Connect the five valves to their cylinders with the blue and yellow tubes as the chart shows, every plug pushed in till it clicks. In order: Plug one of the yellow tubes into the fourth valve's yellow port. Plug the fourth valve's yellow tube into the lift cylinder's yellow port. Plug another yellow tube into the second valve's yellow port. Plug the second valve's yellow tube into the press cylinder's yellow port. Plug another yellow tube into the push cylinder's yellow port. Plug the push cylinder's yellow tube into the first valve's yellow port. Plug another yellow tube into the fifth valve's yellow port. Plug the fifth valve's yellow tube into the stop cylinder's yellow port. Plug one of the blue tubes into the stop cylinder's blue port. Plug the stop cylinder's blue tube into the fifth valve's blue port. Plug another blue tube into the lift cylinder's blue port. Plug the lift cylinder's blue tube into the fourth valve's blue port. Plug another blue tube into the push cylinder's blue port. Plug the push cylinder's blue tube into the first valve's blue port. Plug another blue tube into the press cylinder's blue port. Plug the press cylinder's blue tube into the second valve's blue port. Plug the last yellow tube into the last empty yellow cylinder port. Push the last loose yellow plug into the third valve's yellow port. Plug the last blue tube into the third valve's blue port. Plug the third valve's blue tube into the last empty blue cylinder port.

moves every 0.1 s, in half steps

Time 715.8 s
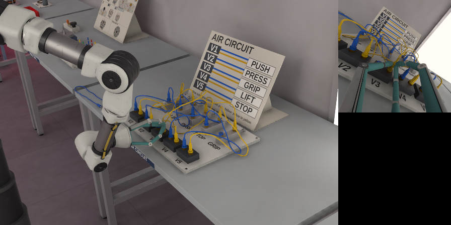C529 R478712613585512552553495415005t500488698i507504697m500505696e453626547

R500514498
R498514500
hold
R498514498m524481485
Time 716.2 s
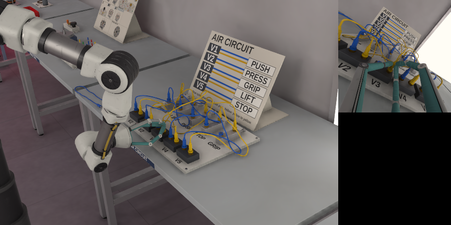C529 R478712613585512552553495415005t500488698i508504697m500505696e453626548

R498514496
hold
R498512496
R498504498
R498496498
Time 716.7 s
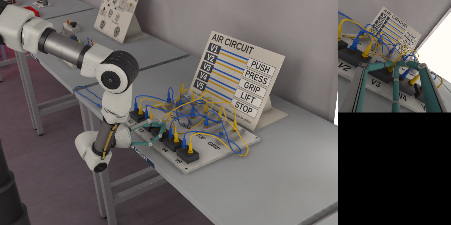C529 R478712613585512552553495415005t500488698i508504697m500505696e453626548

R498492498
R498488498
hold
R498490498m525481484
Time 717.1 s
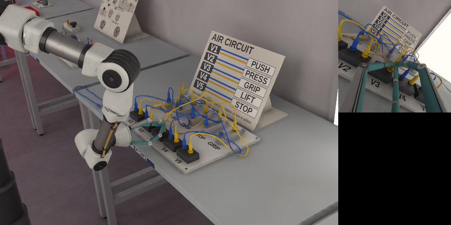C529 R478711613584514552553495415004t500488698i506504697m499505697e453625547

hold
Ri471483484
Ri471482484
hold
Rt500524490i474484486m523483486
